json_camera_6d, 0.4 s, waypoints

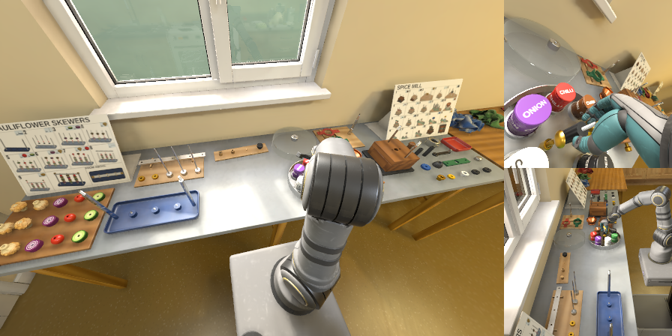R 283 10 717, 0 65 76, 65 -58 49, 28, tips 12 19 104, 18 60 106, 3 60 105. Base. Camera 635, 0 -66 -75
{"arm": {"position": [0.283, 0.010, 0.717], "rotation": [-0.757, -0.495, 0.427, 0.653, -0.576, 0.491], "gripper": 0.028, "thumb": [0.012, 0.019, 0.104], "index": [0.018, 0.060, 0.106], "middle": [0.003, 0.060, 0.105]}, "base": [0.000, 0.000, 0.000]}

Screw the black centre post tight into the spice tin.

{"arm": {"position": [0.284, 0.010, 0.716], "rotation": [-0.979, -0.160, 0.129, 0.205, -0.745, 0.635], "gripper": 0.028, "thumb": [0.012, 0.019, 0.104], "index": [0.018, 0.059, 0.106], "middle": [0.003, 0.060, 0.105]}, "base": [0.000, 0.000, 0.000]}
